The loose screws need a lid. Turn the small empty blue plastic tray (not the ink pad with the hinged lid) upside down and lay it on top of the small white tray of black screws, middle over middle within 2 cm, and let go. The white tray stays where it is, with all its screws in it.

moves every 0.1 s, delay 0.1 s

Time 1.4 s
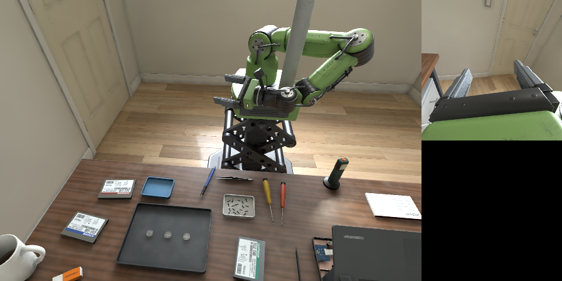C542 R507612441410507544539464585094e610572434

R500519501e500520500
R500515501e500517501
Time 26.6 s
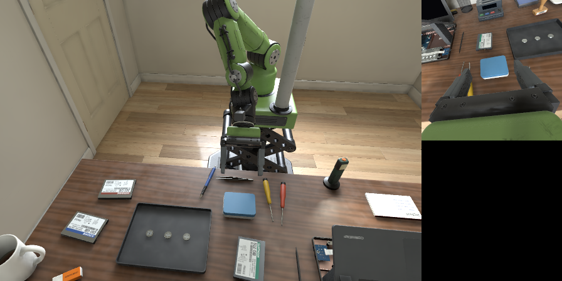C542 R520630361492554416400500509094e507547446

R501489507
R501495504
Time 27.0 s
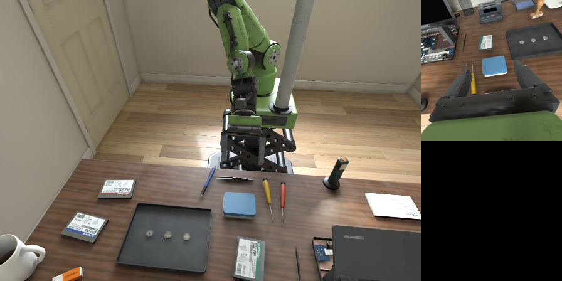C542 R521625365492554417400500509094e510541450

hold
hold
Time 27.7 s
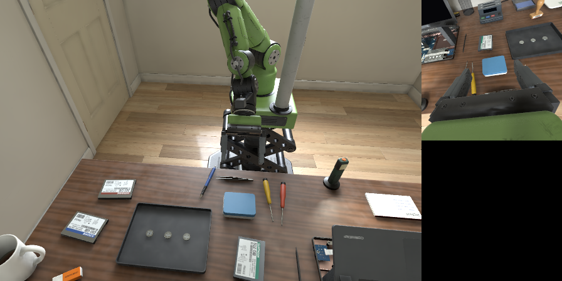C542 R521625365492554416400500509094e510541450

done
